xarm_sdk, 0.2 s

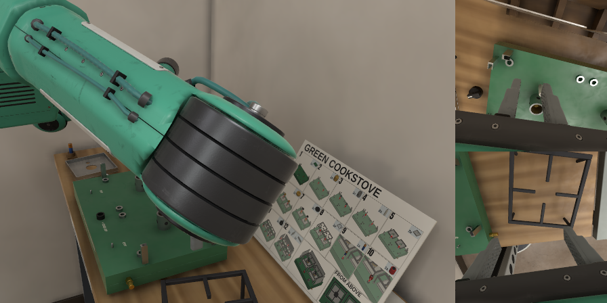R 293 -293 251, 0 0 -100, 0 -100 0, 90. L 465 232 192, 0 0 -100, 2 -100 0, 30. Base. Camera 32 -901 717, 45 79 -42, 87 -48 3
right.set_servo_cartesian([292.6, -292.8, 251.3, 179.9, -0.1, -0.2])
right.set_gripper_position(695)
left.set_servo_cartesian([465.1, 231.9, 192.0, -179.8, 0.0, 1.2])
left.set_gripper_position(230)
base.move(0.0, 0.0, 0.0)

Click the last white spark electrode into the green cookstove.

right.set_servo_cartesian([292.4, -292.7, 251.7, 179.9, -0.1, -0.2])
left.set_servo_cartesian([500.8, 254.3, 191.4, -179.7, 0.1, 3.7])
base.move(0.2, 0.1, 0.0)
